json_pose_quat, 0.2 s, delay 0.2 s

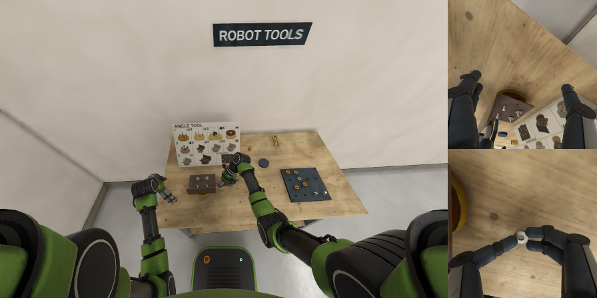R 513 -27 16, 0 0 -100, 47 -88 0, 11, tips 0 -16 128, 12 13 130, -12 12 131. L 447 306 97, 13 -22 -97, 86 50 0, 126, tips 0 75 145, 12 -74 147, -12 -74 147. Base. Head 0 52. Camera 109 1 887, 62 0 -79, 0 -100 0
{"right": {"position": [0.513, -0.027, 0.016], "rotation": [0.001, 0.971, 0.240, 0.002], "gripper": 0.011, "thumb": [0.000, -0.016, 0.128], "index": [0.012, 0.013, 0.130], "middle": [-0.012, 0.012, 0.131]}, "left": {"position": [0.447, 0.306, 0.097], "rotation": [0.114, 0.494, 0.860, -0.065], "gripper": 0.126, "thumb": [0.000, 0.075, 0.145], "index": [0.012, -0.074, 0.147], "middle": [-0.012, -0.074, 0.147]}, "base": [0.000, 0.000, 0.000], "head": [0.001, 0.901]}

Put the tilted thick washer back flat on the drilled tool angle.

{"right": {"position": [0.511, -0.025, 0.038], "rotation": [-0.004, 0.979, 0.205, -0.002], "gripper": 0.008, "thumb": [0.000, -0.015, 0.128], "index": [0.012, 0.010, 0.128], "middle": [-0.012, 0.011, 0.131]}, "head": [-0.001, 0.901]}
